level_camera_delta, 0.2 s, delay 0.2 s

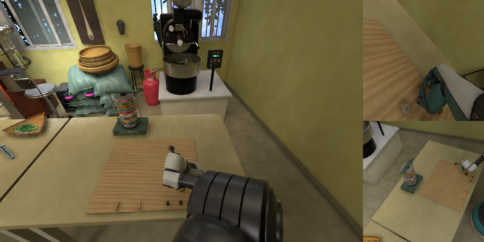R 60 736 451, 0 100 0, 93 0 37, 3, tips 18 33 107, 18 57 108, 6 44 72, -10 40 63, -21 39 57. Base. Head -62 38. Camera 748, 0 62 78, 100 0 0

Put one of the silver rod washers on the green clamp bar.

R500493500500500500497t500506497i501494497m500500495r500500495l500501496 B500500500 E501500
